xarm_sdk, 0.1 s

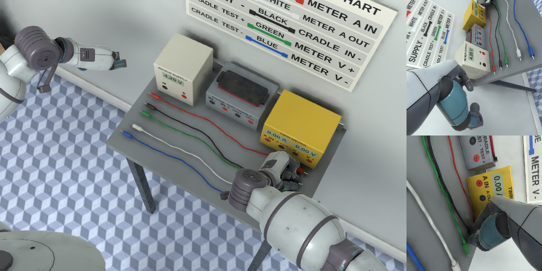R 665 -236 20, 19 -61 -77, 96 27 2, 0, tips 21 47 153, 24 73 155, 9 54 89. L 679 395 141, 43 24 -87, -49 87 0, 19, tips 24 -30 133, 26 -85 135, 9 -54 93. Base. Camera 156 -221 1290, 36 20 -91, 49 -87 0
right.set_servo_cartesian([664.9, -236.0, 20.1, 178.5, 39.8, 104.5])
right.set_gripper_position(0)
right.move_thumb(21.4, 47.1, 153.1)
right.move_index(24.0, 72.6, 155.4)
right.move_middle(8.6, 54.1, 89.3)
left.set_servo_cartesian([678.5, 395.0, 140.8, 179.9, 29.7, -150.6])
left.set_gripper_position(137)
left.move_thumb(24.0, -30.3, 133.3)
left.move_index(25.6, -85.1, 134.7)
left.move_middle(8.8, -54.4, 93.0)
base.move(0.0, 0.0, 0.0)

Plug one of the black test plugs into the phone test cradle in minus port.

right.set_servo_cartesian([664.6, -236.5, 19.1, 178.7, 39.8, 104.6])
right.move_thumb(21.3, 52.7, 152.4)
right.move_index(25.0, 65.7, 153.9)
right.move_middle(8.6, 54.4, 85.9)
left.set_servo_cartesian([678.6, 395.0, 140.9, 179.9, 29.7, -150.6])
left.set_gripper_position(138)
left.move_thumb(23.9, -30.2, 133.3)
left.move_index(25.6, -85.2, 134.7)
left.move_middle(8.8, -54.5, 93.1)
base.move(0.1, 0.0, 0.0)
